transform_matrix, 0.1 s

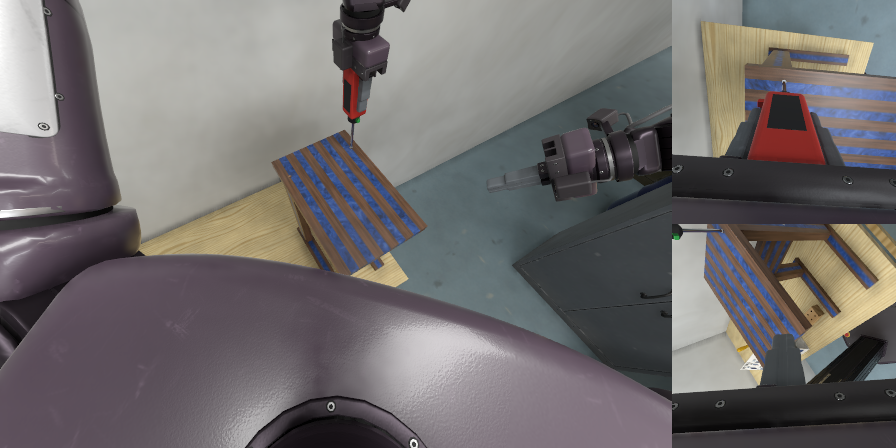R 422 -211 568, 0 71 -71, 0 -71 -71, 0. L 560 88 594, 1 0 -100, -70 -72 -1, 42. Base. Camera 110 13 912, 42 11 -90, 25 -97 0
right matrix: 1.000 0.004 -0.002 0.422 0.004 -0.706 0.708 -0.211 0.001 -0.708 -0.706 0.568; gripper: 0.000
left matrix: 0.718 -0.695 0.014 0.560 -0.696 -0.718 0.004 0.088 0.007 -0.012 -1.000 0.594; gripper: 0.042
base: 0.000 0.000 0.000

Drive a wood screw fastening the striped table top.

right matrix: 1.000 0.002 -0.003 0.424 0.004 -0.706 0.708 -0.211 -0.001 -0.708 -0.706 0.568
left matrix: 0.704 -0.710 0.004 0.560 -0.710 -0.704 0.002 0.088 0.001 -0.004 -1.000 0.575; gripper: 0.032
